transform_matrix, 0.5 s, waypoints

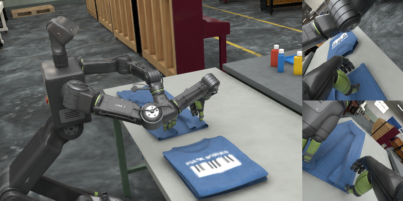R 571 -233 855, 1 1 -100, -2 100 1, 47, tips 15 15 124, 21 77 126, 4 78 126, -13 78 121, -28 81 109. L 396 -236 854, 0 0 -100, -8 100 0, 47, tips 15 -16 124, 21 -78 125, 4 -78 125, -13 -78 122, -28 -81 109. Base. Camera -88 -1674 1611, 27 88 -39, 94 -33 -9
right matrix: -1.000 -0.022 0.006 0.571 -0.022 1.000 0.012 -0.233 -0.006 0.012 -1.000 0.855; gripper: 0.047; thumb: 0.015 0.015 0.124; index: 0.021 0.077 0.126; middle: 0.004 0.078 0.126; ring: -0.013 0.078 0.121; little: -0.028 0.081 0.109
left matrix: -0.997 -0.079 -0.004 0.396 -0.079 0.997 0.001 -0.236 0.004 0.002 -1.000 0.854; gripper: 0.047; thumb: 0.015 -0.016 0.124; index: 0.021 -0.078 0.125; middle: 0.004 -0.078 0.125; ring: -0.013 -0.078 0.122; little: -0.028 -0.081 0.109
base: 0.000 0.000 0.000

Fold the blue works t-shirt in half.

right middle: 0.004 0.077 0.126; ring: -0.012 0.078 0.121
left matrix: -0.999 -0.049 -0.006 0.396 -0.049 0.999 0.004 -0.241 0.006 0.005 -1.000 0.852
